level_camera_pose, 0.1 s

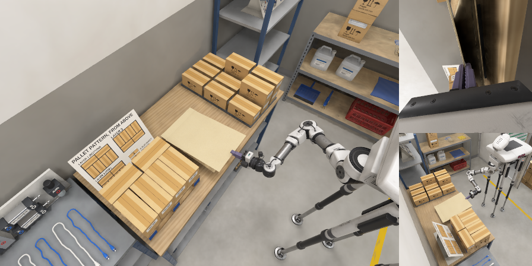R 197 1135 634, -78 22 58, 18 97 -13, 3. Base. Camera 2081, 0 83 56, 100 0 0
R549784409422522558518597487003 B500500500

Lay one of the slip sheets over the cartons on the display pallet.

R549777409421514559512599493000
